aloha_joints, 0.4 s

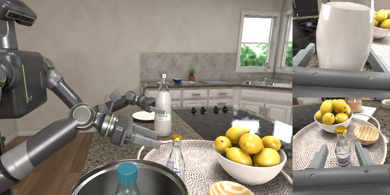R joints 13 46 115 -159 56 30, 616 -414 1082, 94 -8 -34, -9 -100 0, 57. L joints 40 -7 75 34 -40 -33, 757 -11 1057, 81 -57 -17, -57 -82 0, 110. Torso joints 754. Camera 519 -894 1308, 15 97 -21, 99 -15 0
[0.704, -0.121, 1.305, 0.586, -0.696, -0.578, 1.00, 0.234, 0.808, 2.006, -2.779, 0.978, 0.530, 0.52, 0.754]

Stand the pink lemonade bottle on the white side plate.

[0.704, -0.119, 1.303, 0.588, -0.695, -0.580, 1.00, 0.234, 0.808, 2.005, -2.779, 0.978, 0.530, 0.52, 0.754]
